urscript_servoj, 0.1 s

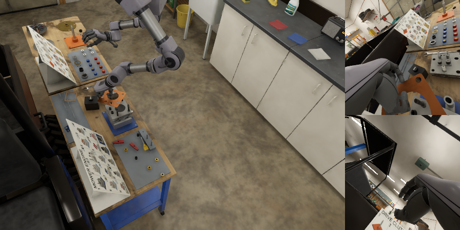R joints -7 -1 77 121 -64 -132, 412 -2 285, 64 69 -33, 11 34 93, 30, tips 15 24 125, 22 69 125, 5 70 125, -13 69 122, -33 70 109. L joints -50 12 116 2 -28 10, 179 315 197, 0 -1 -100, -100 -1 0, 12, tips 16 -26 109, 22 -62 110, 5 -43 69, -11 -41 61, -27 -38 55. Torso joints 789. Base. Camera -319 1189 1256, 6 -62 -78, -97 -21 9
servoj([-0.1278, -0.0173, 1.3477, 2.1176, -1.1136, -2.3098]) # right
rq_move(175) # right
set_thumb([0.015, 0.024, 0.125]) # right
set_index([0.022, 0.069, 0.125]) # right
set_middle([0.005, 0.070, 0.125]) # right
set_ring([-0.013, 0.069, 0.122]) # right
set_little([-0.033, 0.070, 0.109]) # right
servoj([-0.8769, 0.2024, 2.0164, 0.0368, -0.4946, 0.1831]) # left
rq_move(224) # left
set_thumb([0.016, -0.026, 0.109]) # left
set_index([0.022, -0.062, 0.110]) # left
set_middle([0.005, -0.043, 0.069]) # left
set_ring([-0.011, -0.041, 0.061]) # left
set_little([-0.027, -0.038, 0.055]) # left
set_torso([0.789])
set_base([0.000, 0.000, 0.0000])

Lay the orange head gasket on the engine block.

set_index([0.022, 0.069, 0.126]) # right
set_middle([0.005, 0.069, 0.126]) # right
set_ring([-0.013, 0.070, 0.122]) # right
servoj([-0.8972, 0.2551, 2.0429, 0.2203, -0.5015, -0.0316]) # left
rq_move(255) # left
set_thumb([0.017, -0.029, 0.107]) # left
set_index([0.022, -0.057, 0.108]) # left
set_middle([0.005, -0.043, 0.068]) # left
set_ring([-0.011, -0.040, 0.062]) # left
set_little([-0.027, -0.039, 0.055]) # left
set_base([0.000, 0.000, -0.0002])
